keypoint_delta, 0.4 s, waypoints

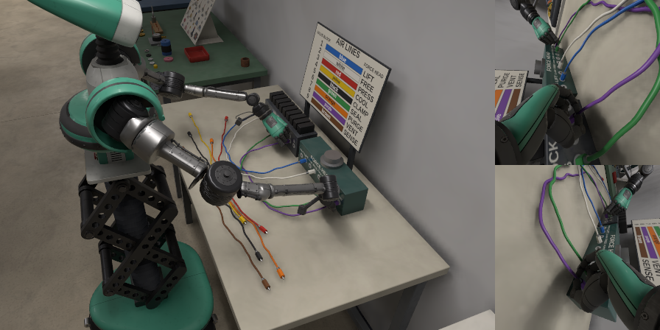R 278 947 999, 49 87 12, -36 7 93, 0, tips 18 37 106, 20 55 108, 7 45 63, -10 43 56, -21 42 51. L 144 944 1373, 48 85 21, -41 1 91, 0, tips 18 -36 106, 21 -54 109, 7 -45 63, -10 -43 56, -22 -41 51. Base. Camera 982, 0 61 79, 100 0 0

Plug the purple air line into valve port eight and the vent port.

R490504498500499500500499500t501508496i501493496m500500501r500499500l500500500 L509499505504496506507496497t500491496i500509495m500500500r500500500l501500501 B500500500
